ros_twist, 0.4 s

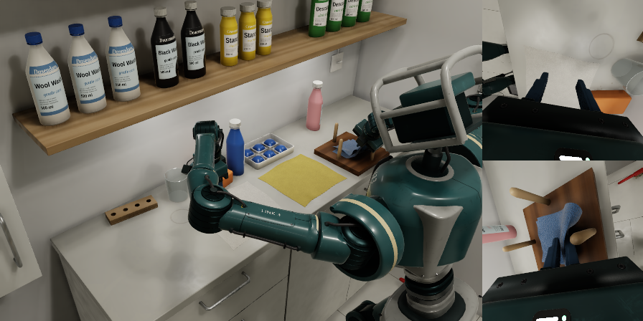R 444 -403 65, 43 -37 -82, -89 -2 -46, 11. L 521 242 133, 0 -6 -100, 100 -7 0, 54. Base. Camera -288 839 916, 63 -55 -56, -66 -75 0

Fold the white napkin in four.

right_twist: {linear: {x: -0.001, y: 0.001, z: 0.005}, angular: {x: 0.00, y: 0.00, z: 0.00}}
right_gripper: {position: 0.024}
left_twist: {linear: {x: 0.000, y: 0.000, z: 0.000}, angular: {x: 0.00, y: 0.00, z: 0.00}}
left_gripper: {position: 0.054}
cmd_vel: {linear: {x: 0.000, y: 0.000}, angular: {z: 0.000}}
